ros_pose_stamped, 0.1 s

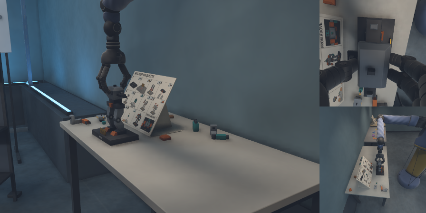R 734 -385 228, 0 0 -100, -69 72 0, 48, tips 0 -35 176, 15 35 178, -15 35 178. Base. Camera -554 -810 437, 96 16 -21, 17 -99 0
pose: {position: {x: 0.7340, y: -0.3855, z: 0.2277}, orientation: {x: -0.374, y: 0.927, z: 0.001, w: 0.003}}
gripper: {position: 0.0476}
thumb: {thumb_x: 0.0000, thumb_y: -0.0348, thumb_z: 0.1759}
index: {index_x: 0.0152, index_y: 0.0353, index_z: 0.1777}
middle: {middle_x: -0.0152, middle_y: 0.0353, middle_z: 0.1776}
base: {forward: 0.0000, left: 0.0000, turn_left: 0.000}

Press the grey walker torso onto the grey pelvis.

pose: {position: {x: 0.7344, y: -0.3858, z: 0.2294}, orientation: {x: -0.374, y: 0.927, z: -0.001, w: 0.003}}
gripper: {position: 0.0332}
thumb: {thumb_x: 0.0000, thumb_y: -0.0094, thumb_z: 0.1673}
index: {index_x: 0.0152, index_y: 0.0137, index_z: 0.1720}
middle: {middle_x: -0.0152, middle_y: 0.0146, middle_z: 0.1726}
